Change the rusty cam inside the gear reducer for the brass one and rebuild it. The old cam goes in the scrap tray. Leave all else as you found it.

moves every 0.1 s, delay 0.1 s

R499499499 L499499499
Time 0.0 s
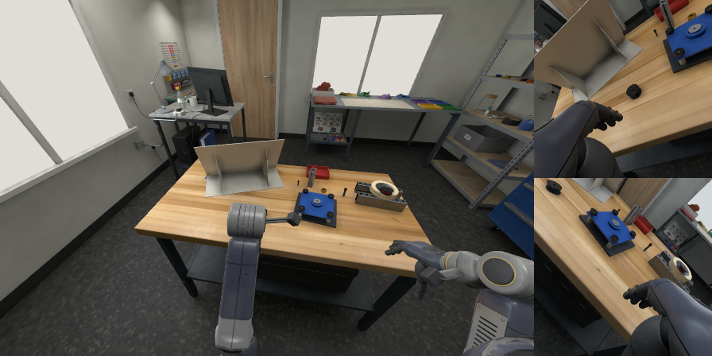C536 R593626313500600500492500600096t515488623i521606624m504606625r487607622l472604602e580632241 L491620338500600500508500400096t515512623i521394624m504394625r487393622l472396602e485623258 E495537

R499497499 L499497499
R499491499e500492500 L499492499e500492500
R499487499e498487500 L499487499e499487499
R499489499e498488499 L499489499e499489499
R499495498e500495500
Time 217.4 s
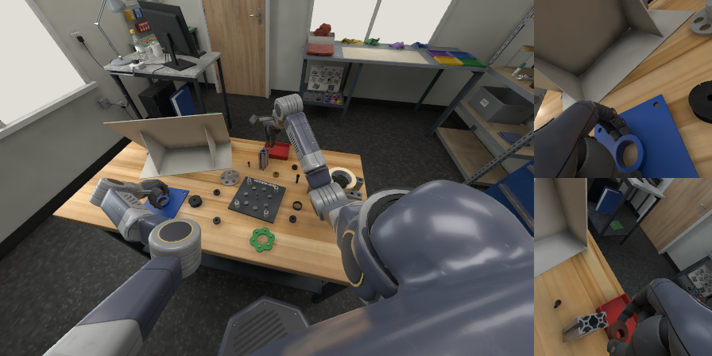C549 R503621407500600499468501595014t515526624i515564626m507545563r490543556l478541551e544610322 L395653352500600500503500400045t516485624i524426625m506425625r490457556l478458551e455592282 E470550

R515508550502505500500
R513518543501505500500
R507533525
R502544507
R500542499502501500500
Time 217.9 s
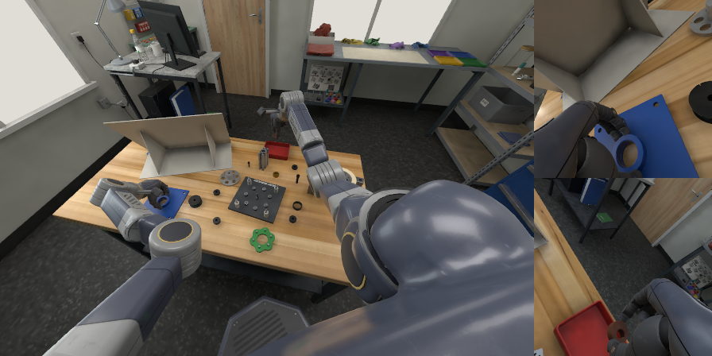C550 R510632428500600498474502597014t515526624i515564626m507545563r490543556l478541551e541597332 L395653352500600500503500400045t516485624i524426625m506425625r490457556l478458551e455592282 E470550

R499531498
R500517497
Lt501473494
hold
hold
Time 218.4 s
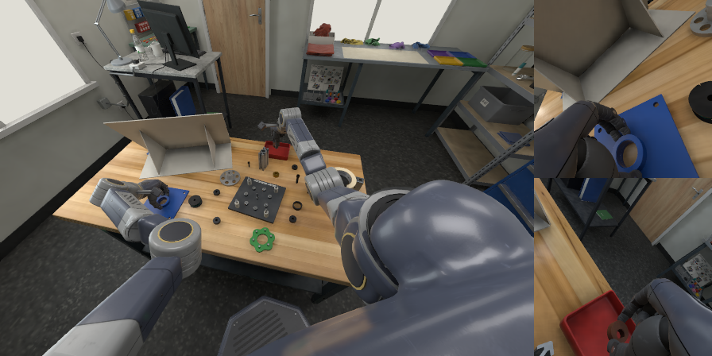C550 R510643428500600500475500597014t515526624i515564626m507545563r490543556l478541551e540601329 L395653352500600500503500400045t515485624i524426625m506425625r490457556l478458551e455592282 E470550

hold
hold
R499498498
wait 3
R499506498t500516496l500501500
R499513498
R500518498
R500519499
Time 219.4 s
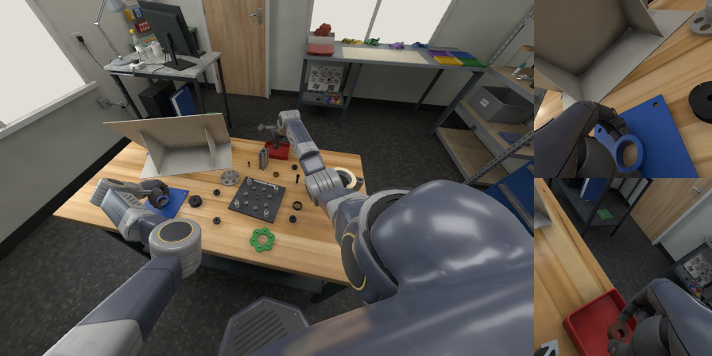C550 R509647428500600500475500597014t515526624i515564626m507545563r490543556l478542551e539602329 L395653352500600500503500400045t515485624i524426625m506425625r490457556l478458551e455592282 E470550

R500516498
R500509498
R500503498
hold
R500499498
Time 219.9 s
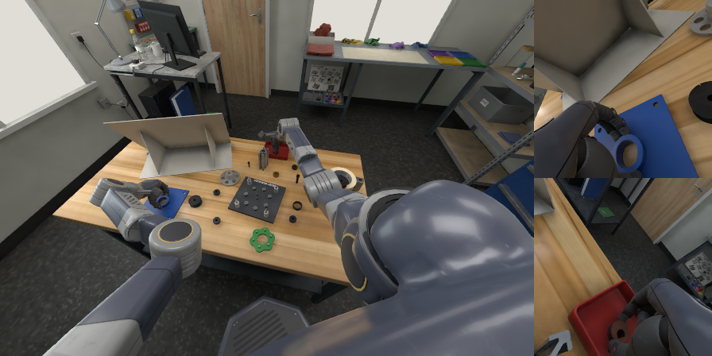C550 R509654428500600500475500597014t514526624i515564626m507545563r490543556l478542551e539603328 L395653352500600500503500400045t515485624i524426625m506425625r490457556l478458551e455592282 E470550

hold
Rt501512497i502487496
Rt500504499i500495499
R500498498t500499500i500501500
R500498497t500498500i500502500
R500497497t500497500i500503500
R500492497t500496500i500504500
R500486498t500491500i500512500m500501503r500498504l501498502
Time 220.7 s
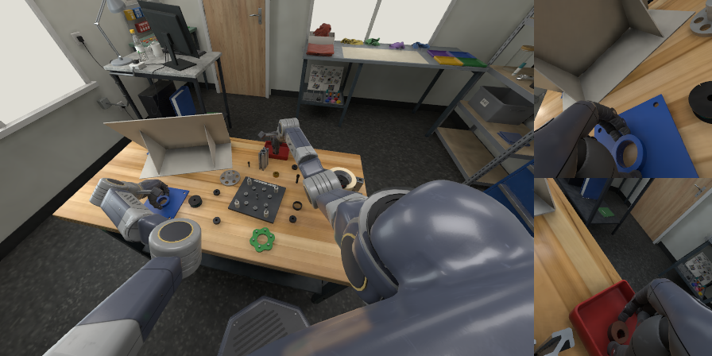C550 R509654428500600500475500597018t514523624i515566626m507545563r490543556l478542551e539603328 L395653352500600500503500400045t515485624i524426625m506425625r490457556l478458551e455592282 E470550

R500479498t501494500m500498507r500499503l500499503
R500474497500498500500i500507499m499498508r500498507l501498505
R500477485500492500500m499499507l500499503e511505497
R500483470500485500500r500500504l501498503
R500493457500482499500m500501503r500500502l501499503
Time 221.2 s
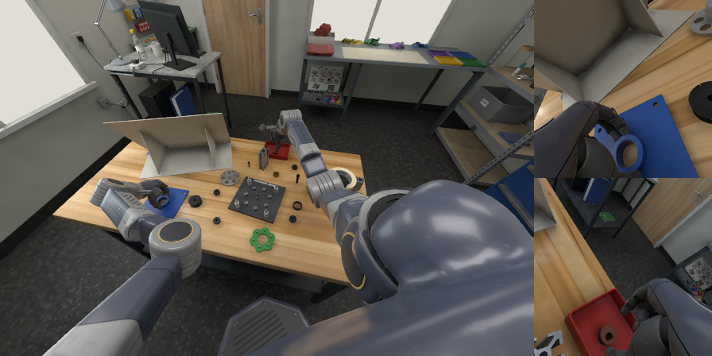C550 R510643425500600500470500595030t515516624i515578625m506543571r490540563l478540556e542604327 L395653352500600500503500400045t515485624i524426625m506425625r490457556l478458551e455591282 E470550

R499500450500482500500r500500502
R499505448499482500500i500499500m500500501
R500506451499481500500r500500501l500500501
R499507457499481500500
R499510464499481500500t500501500
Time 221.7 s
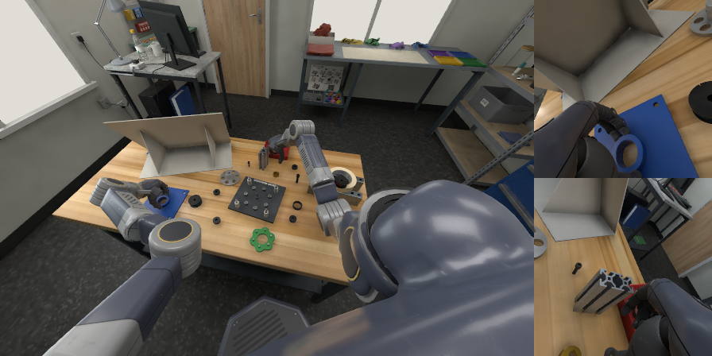C549 R510643401500600501440499580030t515516624i515577625m506544574r490541565l479539559e549618312 L395653352500600500503500400045t515485624i524426625m506425625r490457556l478458551e455591282 E470550

R499513475499482500500
R500514486499485500500
R500509493499491500500
R500503497
hold
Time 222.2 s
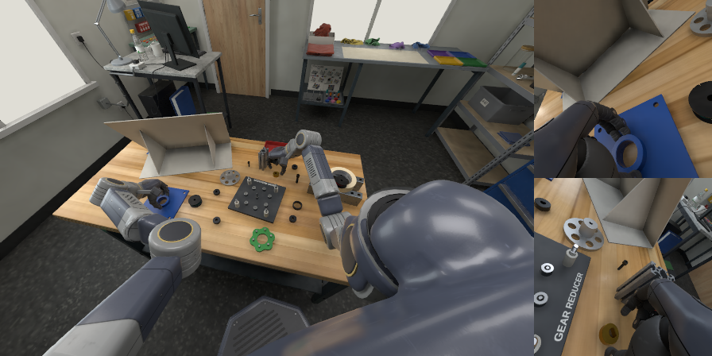C549 R510649390500600500420500560029t515516624i515577625m506544574r490541566l479539559e550622306 L395653352500600500503500400045t515485624i524426625m506425625r490457556l478458551e455591282 E470550

hold
R499503498t500504500i500497500
R499507498t500505500i500496500
R500510498i500496500
R500512499t500504500i500496500
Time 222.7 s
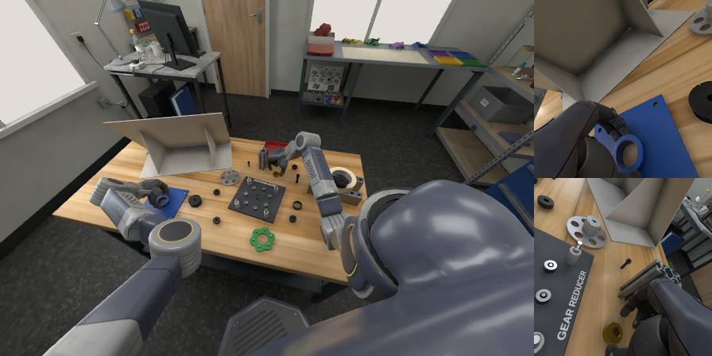C549 R509651389500600500420500560024t515520624i515574625m506543574r490541566l479539559e550622305 L395653352500600500503500400045t515485624i524426625m506425625r490457556l478458551e455591282 E470550

R500508499t500504500i500496500
Rt500504500i500496500
Rt500504500i500496500
Rt500504500i500496500
Rt500504500i500496500
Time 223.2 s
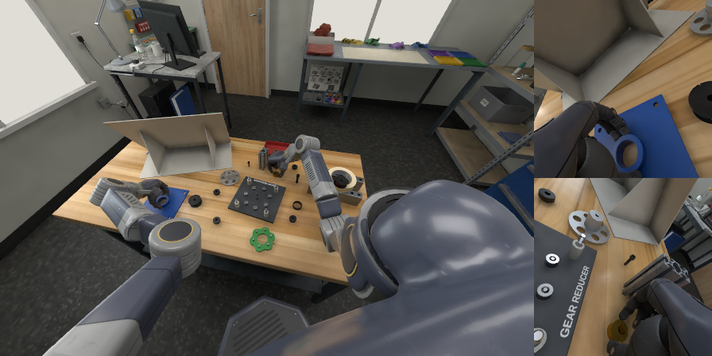C549 R510654389500600500420500560016t515525624i515569625m506543574r490541566l479539559e550623304 L395653352500600500503500400045t515485624i524426625m506425625r490457556l478458551e455591282 E470550

Rt500505500i500496500
Rt500503499i500498499
Rt500509498i501492498m500500498r500500498l500501499
R499498499t501514496i502486496m500500497r500500497l501500497
R499489499t501515496i502485496m500500497l501501497
R500479499t501516496i502485496m500500497r500500497
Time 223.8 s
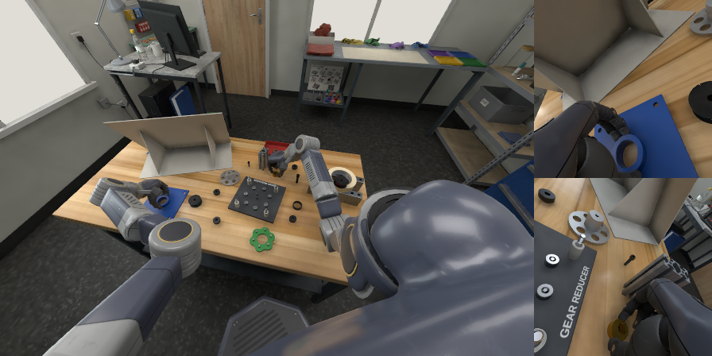C549 R509654389500600500420500560012t515528624i516567625m506544572r490541563l479539557e550623304 L395653352500600500503500400045t515485624i524426625m506425625r490457556l478458551e455591282 E470550

R500467499m500500497r500500497l501501498
R500458499m500500497l500500498
R500448498m500500497r500500497l500500498e506484520
R498443496500503500500
R490454484500519500500m500500497r500501497l500501498
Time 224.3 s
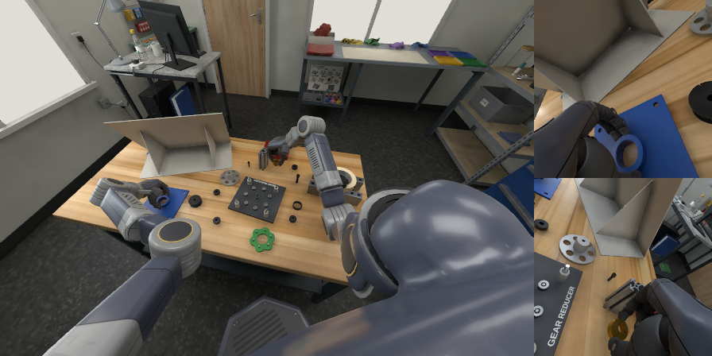C549 R510632389500600500420500561012t515529624i516567625m506544567r490540559l479540554e552619310 L395653352500600500503500400045t515485624i524426625m506425625r490457556l478458551e455592282 E470550

R481471469500537500500
R475486459500545500500m500500497l500501498
R473495455500547500500m500501498r499501498
R473503455500547500500
R473510457500546500500
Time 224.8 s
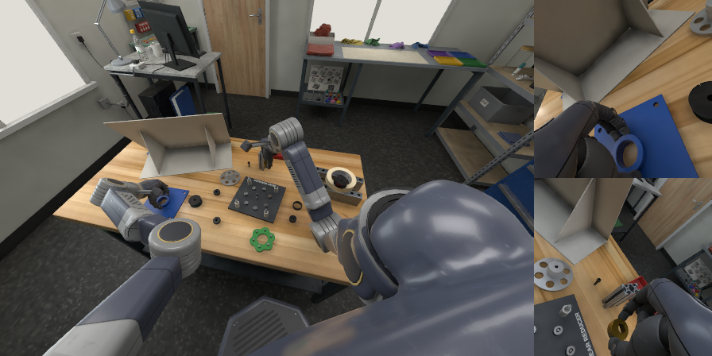C549 R498622371500600500480500598012t515529624i516567625m506544563r490542556l478541551e544623305 L395653352500600500503500400045t515485624i524426625m506425625r490457556l478458551e455592282 E470550

R477519463499546499500
R483525472499545499500
R490523483500537499500e466504484
R496517492500527499500e461505475
R498515494500522499500e464502475
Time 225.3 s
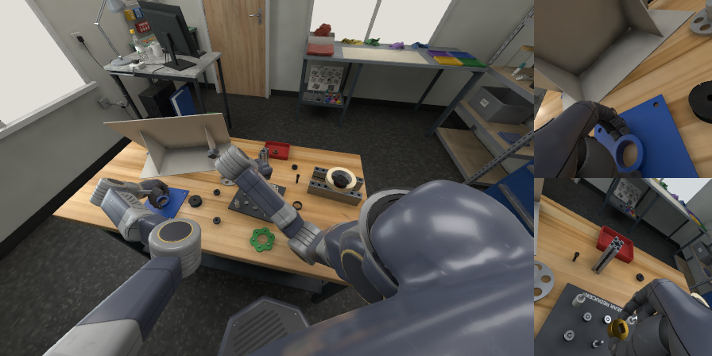C549 R489632357499600500555500584012t515529624i516567625m506545563r490542556l478541551e528626299 L395653352500600500503500400045t515485624i524426625m506425625r490457556l478458551e455591282 E470550

R498514496500522499500e467499479
R499514497500526500500e464494482
R500514498500530500500e459489483
R500511498500524500500e467488488
R499505498500511500500
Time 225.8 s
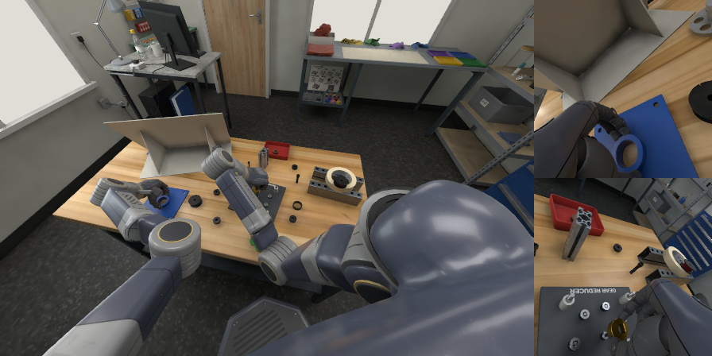C549 R489640356500600500587500548012t515529624i516567625m506545563r490542556l478541551e509624287 L395653352500600500503500400045t515485624i524426625m506425625r490457556l478458551e455591283 E470550

Rt503515496r500501500l500501500
hold
R501499499
hold
Rt500515496
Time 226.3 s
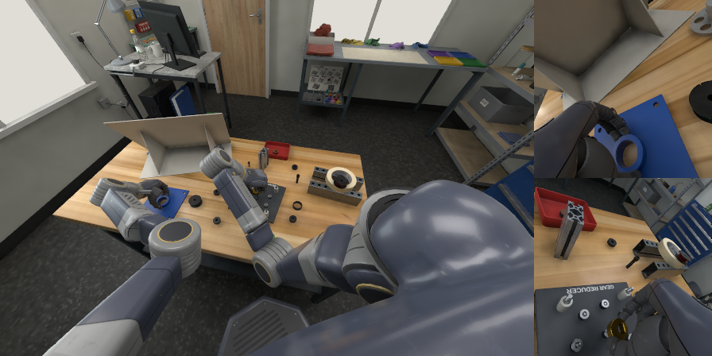C549 R489641356500600500590500544012t517528625i516567625m506545563r490543556l478542551e505623285 L395653352500600500503500400045t515485624i524426625m506425625r490457556l478458551e455592282 E470550

R501500499
hold
hold
hold
R501500500500499500500
R501502500500497500500e498500497
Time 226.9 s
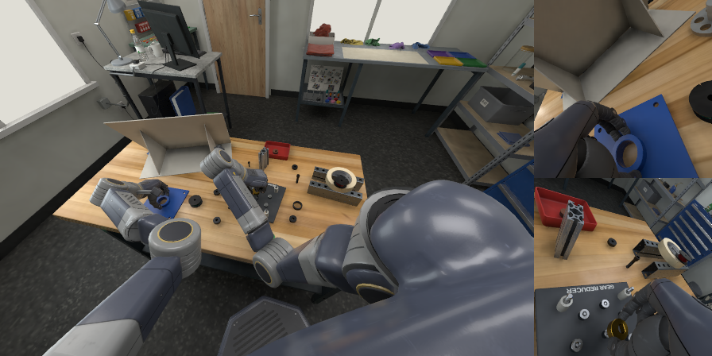C549 R489641356500600500590500544012t516528624i516567625m506545563r490543556l478542551e505623285 L395653352500600500503500400045t515485624i524426625m506425625r490457556l478458551e455592282 E470550

R501506499e497501494
R500509498e498501494
R500510499
R500509499
R500509499
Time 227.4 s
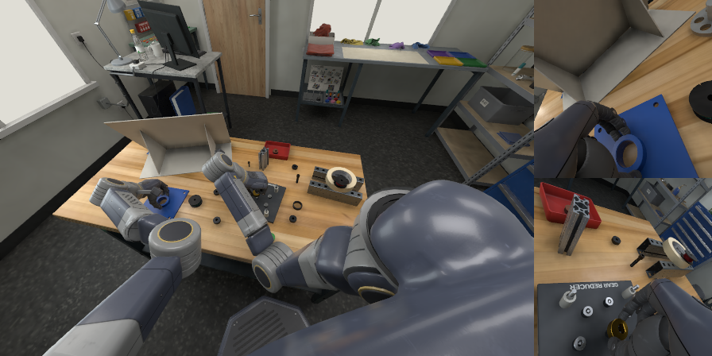C549 R489645356500600500589500546012t516528624i516567625m506545563r490543556l478542551e505624283 L395653352500600500503500400045t515485624i524426625m506425625r490457556l478458551e455591283 E470550

R501509499
R501508499
R501507499
R500506499
R500505499
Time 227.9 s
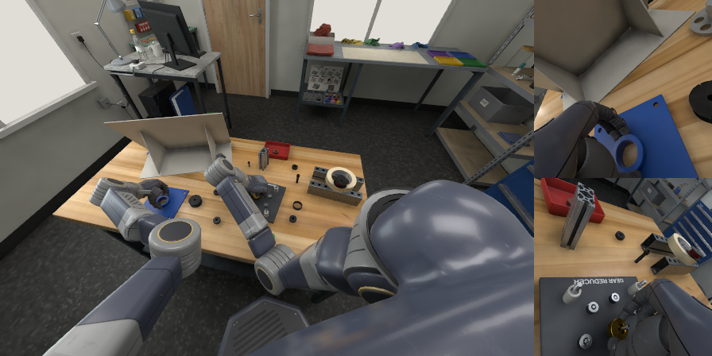C549 R489650356500600500589500546012t516528624i516567625m506545563r490543556l478542551e507625282 L395653352500600500503500400045t515485624i524426625m506425625r490457556l478458551e455591283 E470550

hold
hold
hold
Rt501508498i501492498
R501498499t501500500i500499500
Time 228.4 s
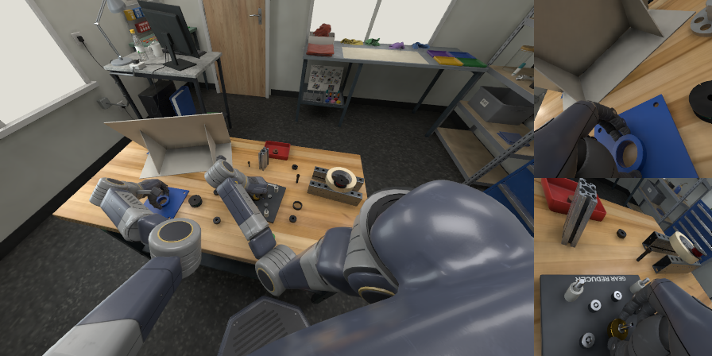C549 R489651356500600500589500546012t516528624i516567625m506545563r490543556l478542551e507625281 L395653352500600500503500400045t515485624i524426625m506425625r490457556l478458551e455591283 E470550

Rt500498500i500502500
R501497500t500498500i500503500
R501489499t499497500i500504500
R500481499t499491500i500507500m500499503r500499502l500499501
R500482499t499490500i500506500m500500506r500499504l501498505
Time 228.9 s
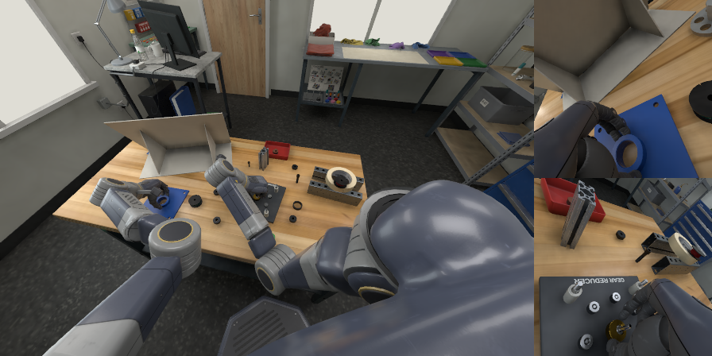C549 R489649356500600500589500546017t516525625i515570625m506545563r490543556l478542551e507625282 L395653352500600500503500400045t515485624i524426625m506425625r490457556l478458551e455591283 E470550

R500489499t500493500i500505500m500499507l500499503
R500495499t500497500m500500506r500499506l501499505
Rm500500505l501499504
R501499499r500499505
Rm500500502r500500502l500500502
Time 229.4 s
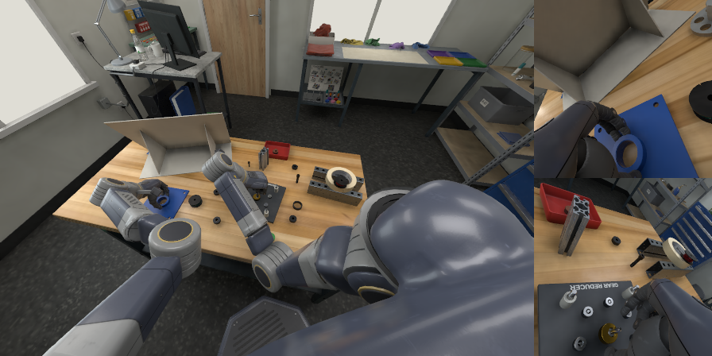C549 R489644356500600500589500546029t515516625i515577625m506544572r490541563l479540557e505623283 L395653352500600500503500400045t515485624i524426625m506425625r490457556l478458551e455591283 E470550

R501498499500498500500t500497500i500504500r500500502
R503492499500490500500t500496500l500500501
R507485498500481500500
R519484496500473500500
R531487494500468500500
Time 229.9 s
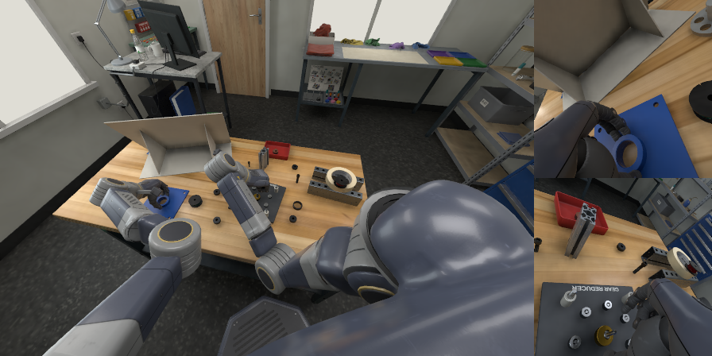C549 R490640356500600500581500559035t515513625i515581625m506544574r490541566l478539559e508625282 L395653352500600500503500400045t515485624i524426625m506425625r490457556l478458551e455591283 E470550

R543492492500467500500
R552497491500467500500
R556502490500466500500
R555507490500466500500
R545514491500466500500
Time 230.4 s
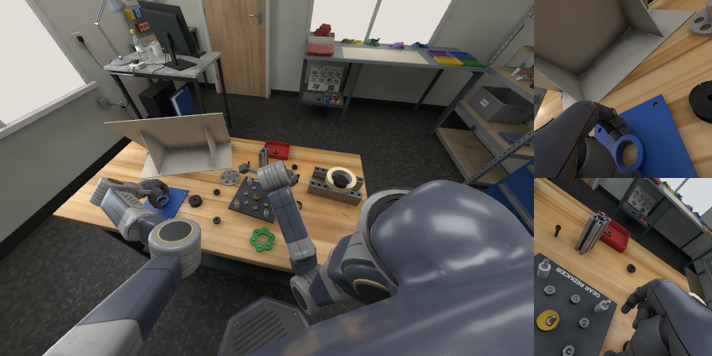C549 R514637352500600499531501595035t515512625i515581625m506544574r490541566l478539559e532633270 L395653352500600500503500400045t515485624i524426625m506425625r490457556l478458551e455591283 E470550

R533521493500466500500
R520524496501468500500
R509522498501472500500
R502513498501483500500
hold
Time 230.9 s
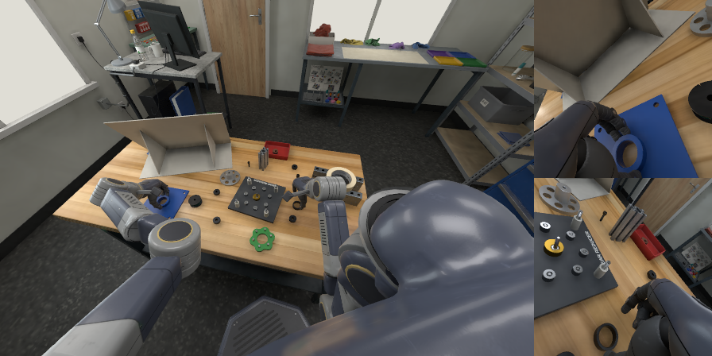C549 R530648350500600500472500596035t515512625i515581625m506544574r490541566l478539559e543633257 L395653352500600500503500400045t515485624i524426625m506425625r490457556l478458551e454591283 E470550

R500500499
hold
R500500499t500505500i500496500
R500503497t500506500i500495500
R499507496t500506500i500495500
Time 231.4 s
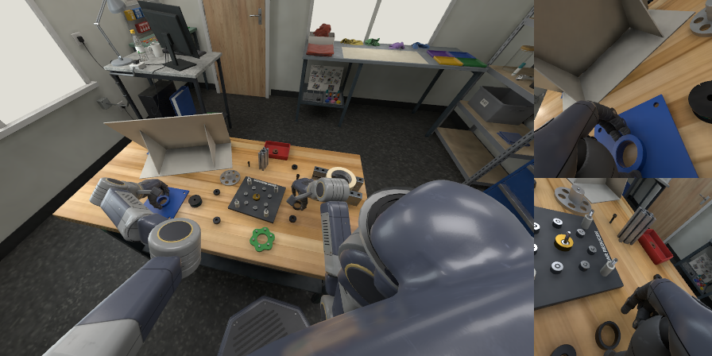C549 R530649349500600500467500594032t515514625i515579625m506544574r490541566l478539559e544633257 L395653352500600500503500400045t515485624i524426625m506425625r490457556l478458551e454591283 E470550

R499511497t500504500i500495500
R500513498t500504500i500495500
R500508499t500504500i500495500
Rt500505500i500495500
Rt500505500i500495500
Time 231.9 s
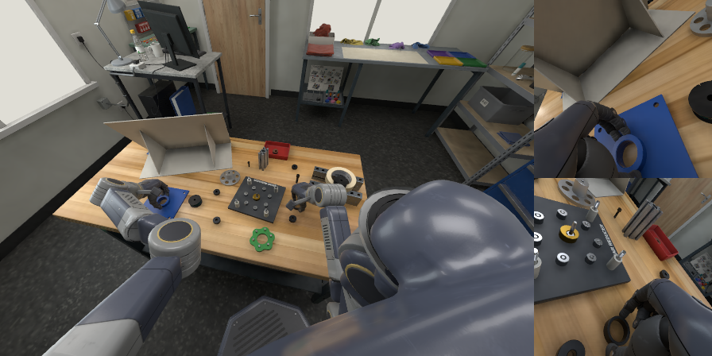C549 R530655349500600500467500594022t515521625i515572626m506544574r490541566l478539559e547632253 L395653352500600500503500400045t515485624i524426625m506425625r490457556l478458551e454591283 E470550

Rt500504499i500497499
Rt501509498i501491498m500500498r500500497l501500498
Rt501514496i502486496m500500497
Rm500500497r500500497l501500497
Rt501515497i502485497m500500497r500500497
Ri501486497m500500497l501500498
Rm500500497r500500497l500500498
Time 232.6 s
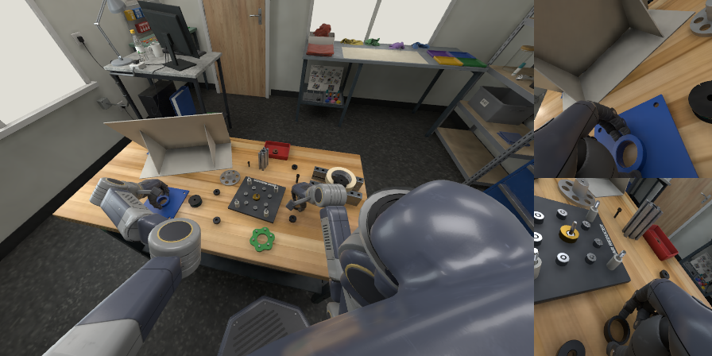C549 R530655349500600500467500594019t515523624i516570625m506544570r490540562l479539556e547632253 L395653352500600500503500400045t515485624i524426625m506425625r490457556l478458551e454591283 E470550

hold
Rm500500497r500501497l500500498
hold
Rm500500497r500501497l500501498
hold
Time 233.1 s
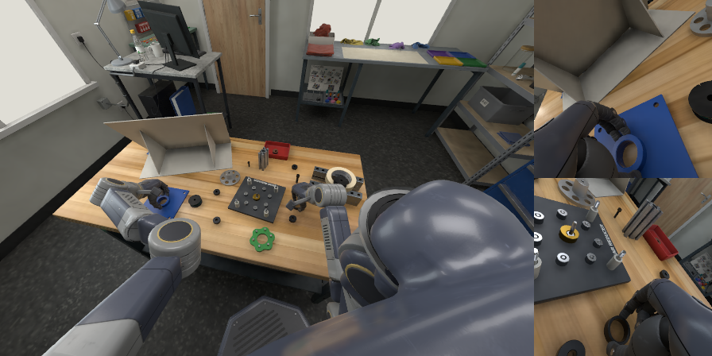C549 R530655349500600500467500594019t515523624i515570625m506544566r490541559l479539553e547632253 L395653352500600500503500400045t515485624i524426625m506425625r490457556l478458551e454591283 E470550

R500498499m500501498r500501498l500501498
R500491499499498500500
R499483500500497500500
R494475500500497500500
R488470501500496500500
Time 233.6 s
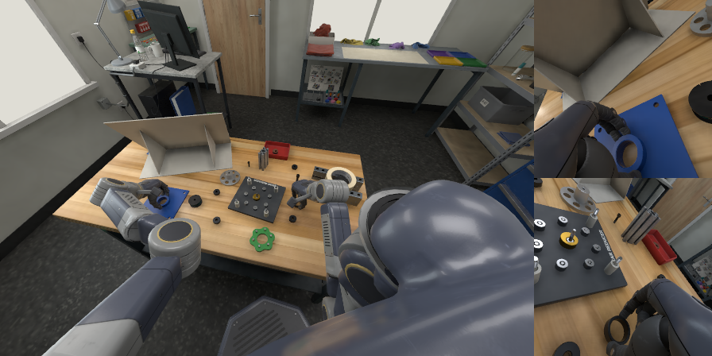C549 R529650349500600500464500593020t515523624i515570625m506545563r490542556l478541551e545632256 L395653352500600500503500400045t515485624i524426625m506425625r490457556l478458551e454591283 E470550

R476470503500495500500
R464473505500496500500
R453482507500496500500
R447491508500496500500
R446497509500496500500
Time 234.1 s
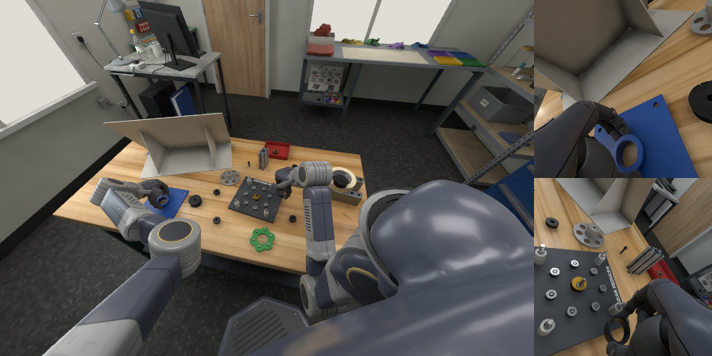C549 R511637352500600500457500590020t515523624i515570625m506545563r490542556l478541551e534633269 L395653352500600500503500400045t515485624i524426625m506425625r490457556l478458551e455591283 E470550

R449501508500496500500e479496513
R459510506500495500500e486497505
R471517503500496500500e496499499
R486521501501498501500e505502494
R497520499501499501500e509503492
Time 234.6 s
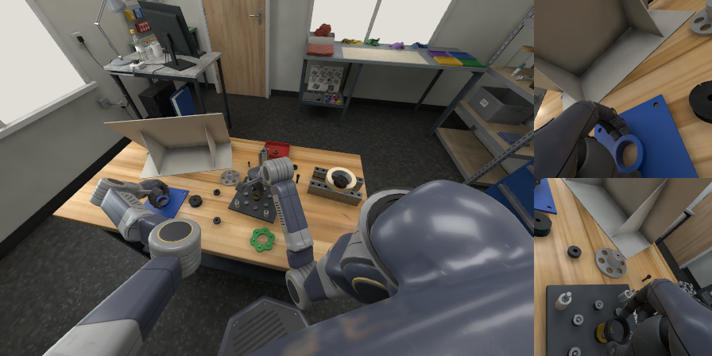C549 R489642356501600499450501587020t515523624i515570625m506545563r490542556l478541551e526632274 L395653352500600500503500400045t515485624i524426625m506425625r490457556l478458551e455591283 E470550

R501512499e507502495
R500504499
hold
hold
R501500499t500514497m500500499r499501499l500501500
R501502499
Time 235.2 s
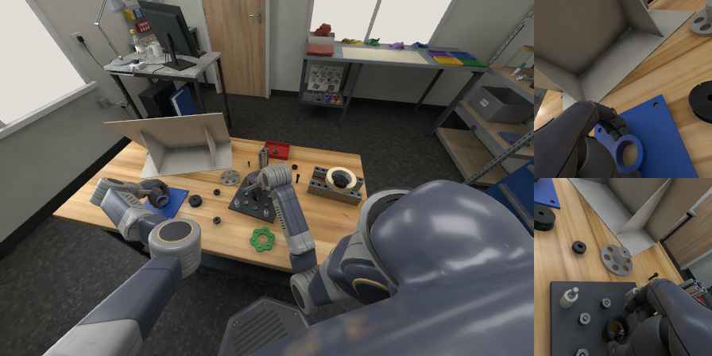C549 R489647356500600500450500586020t515523624i515570625m506545563r490542556l478541551e529633272 L395653352500600500503500400045t515485624i524426625m506425625r490457556l478458551e455591283 E470550

R501506498
R501508498
R501508499
R500507499
hold
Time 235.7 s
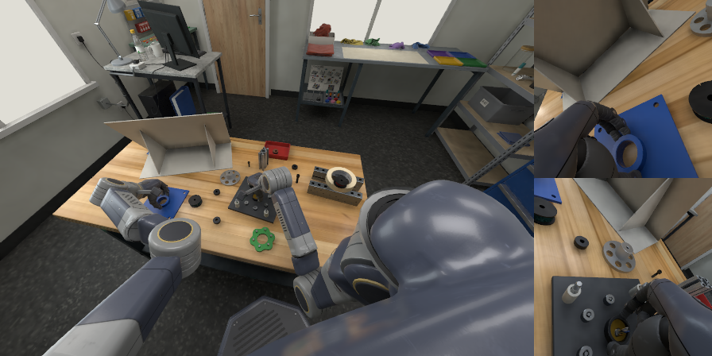C549 R489650356500600500450500586020t515523624i515570625m506545562r490543556l478542551e531633270 L395653352500600500503500400045t515485624i524426625m506425625r490457556l478458551e455591283 E470550

Lt502473494i497515497m501513496
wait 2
Rt500507499i501492499
Rt501500500i500499500
R500498499t500499500i500501500
Rt500497500i500503500
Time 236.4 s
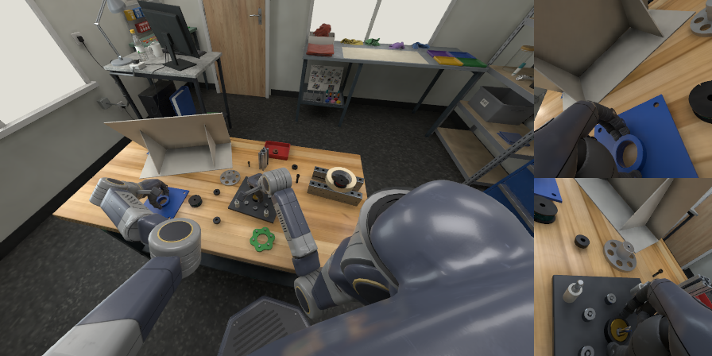C549 R489651356500600500450500586021t515522625i515571626m506545562r490543556l478542551e531633270 L395653352500600500503500400045t515485624i523426625m507425625r490457556l478458551e455591283 E470550

Rt500497500i500504500
R500498499t500492500i500508500m500499503r500499502l500499501
R500489499m500499507r501497503l500500503
R501481499i500504500m500499508r500498506l500499503
R501482499m500500506r500499504l501498506
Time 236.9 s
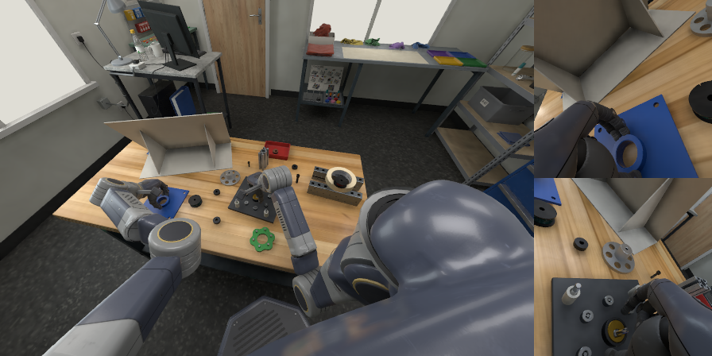C549 R489648356500600500450500586033t515514625i515580626m506544567r490541558l478541553e530633271 L395653352500600500503500400045t515485624i523426625m507425625r490457556l478458551e455591283 E470550

R500489499m500500505
R500495499r500500502l500500503
Rr500500502l501500502
Rr500500502
Rr500500502l501500501
R500498499500501500500t500496500i500504500r500500502l500500501
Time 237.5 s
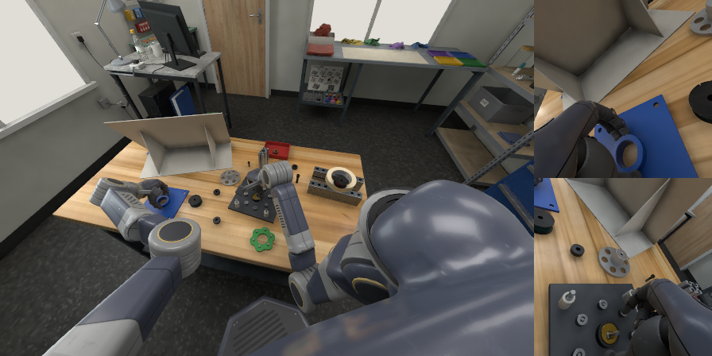C549 R489644356500600500450500586034t515513625i515580626m506543574r490540564l479539559e528633273 L395653352500600500503500400045t515485624i523426625m507425625r490457556l478458551e455591283 E470550

R501491497500506500500t500488500i500513500r500500502
R501483493500511500500t500484500i500517500
R502480482500516500500
R504482470500518500500
R507487457500519500500
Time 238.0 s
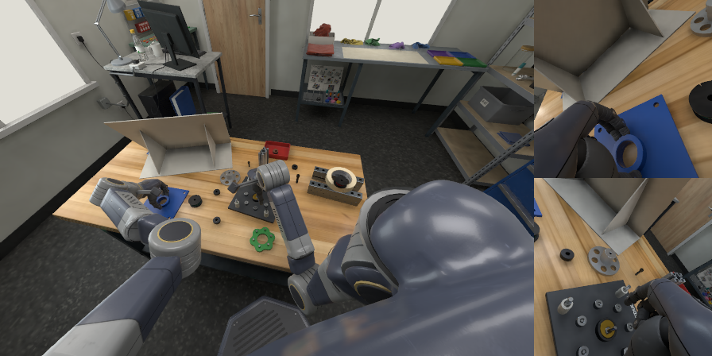C549 R490637350500600500467500594059t514497625i515598626m506543574r490540566l478539560e528632272 L395653352500600500503500400045t515485624i523426625m507425625r490457556l478458551e455591283 E470550

R508493448500520500500
R509500443500520499500
R509506443499520499500
R508514451499520500500
R506522462499520500500
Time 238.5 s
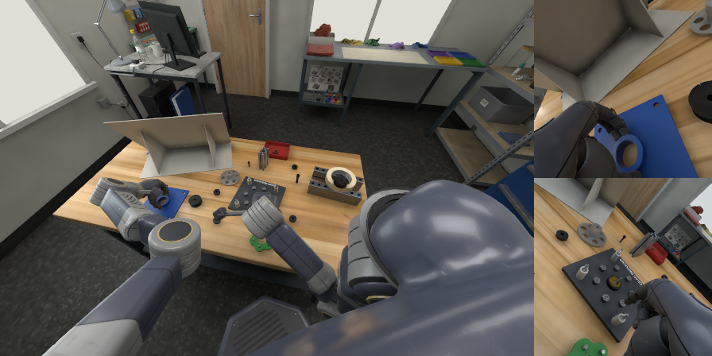C549 R494636323500600501504499600060t515496625i515598626m506543574r490540566l479539560e545633265 L395653353500600500503500400045t515485624i523426625m507425625r490457556l478458551e455591283 E470550

R504525477499518499500
R502523489499516499500
R500514495499510500500
hold
hold
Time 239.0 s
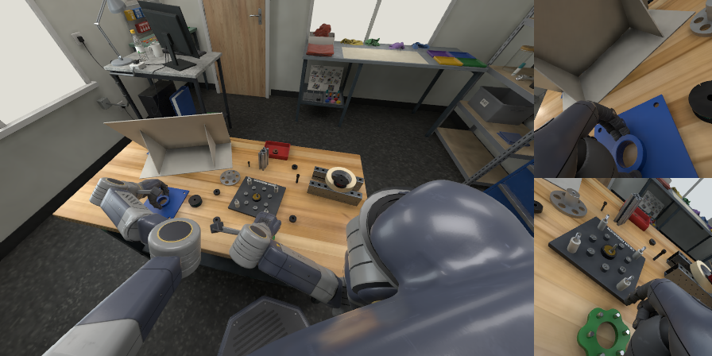C549 R495647314500600500531500595060t515496625i515598626m506543574r490540566l479539560e552632265 L395653352500600500503500400045t515485624i523426625m507425625r490457556l478458551e455591283 E470550

R501500499
Li499514497m499513496
Rt500503500i500496500
R500503499t500504500
R500507500t500504500i500496500
R500511500t500504500i500496500
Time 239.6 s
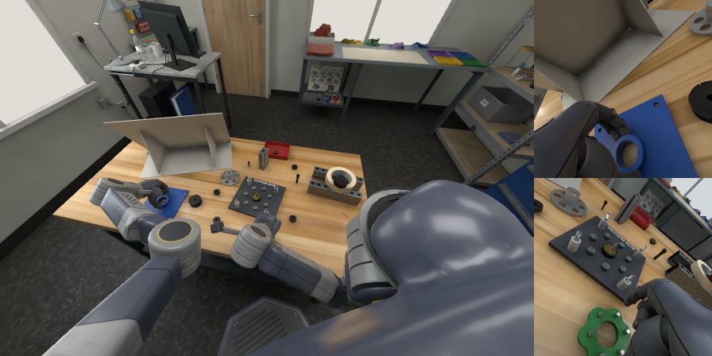C549 R496647314500600500530500595055t515499625i515595626m506543574r490540566l479539560e553632264 L395653352500600500503500400045t515485624i524426625m506425625r490457556l478458551e455591283 E470550

R500513499t500504500i500496500
R500509498t500504500i500496500
Rt500503500i500497500
Rt500504500i500496500
hold
